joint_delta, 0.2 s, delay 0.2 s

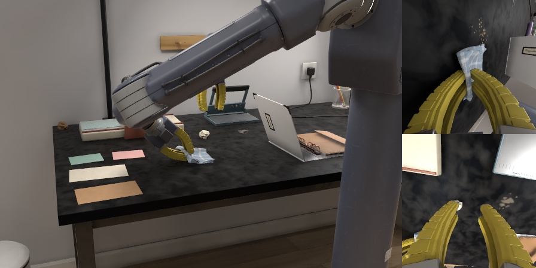R joints 87 13 -114 69 119 -78 98, 682 -65 865, 0 0 -100, -35 -94 0, 45. L joints 47 45 -70 83 132 -78 24, 522 197 785, -21 -69 -70, -21 -66 72, 3. Camera -435 1034 1256, 70 -65 -30, -68 -73 0

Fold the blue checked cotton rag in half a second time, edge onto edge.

R500500500500500500500499 L504502496504491501508502
